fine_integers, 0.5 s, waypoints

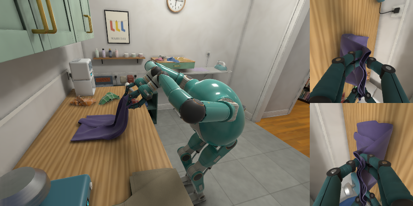R 584 -63 1078, 79 0 -61, -61 0 -79, 0, tips 0 -11 145, 12 4 147, -12 3 146. L 579 61 1076, 78 -1 -62, 62 0 78, 0, tips 0 11 146, 12 -5 148, -12 -4 146. Base. Camera 635 761 1433, -24 -86 -44, -97 26 3
58359,-6336,107816,-16728,16812,-8216,0,0,-1056,14520,1152,386,14697,-1152,338,14582,57933,6076,107562,16888,16810,8067,0,0,1059,14607,1152,-470,14788,-1151,-356,14630,0,0,0

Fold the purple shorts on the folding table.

52250,-6212,101965,-17810,17858,-7026,0,0,1722,12879,1151,-1852,13367,-1152,-1661,13424,51962,6021,101787,17952,17823,6920,0,0,-1977,12780,1152,2021,13393,-1151,1721,13451,5,11,0
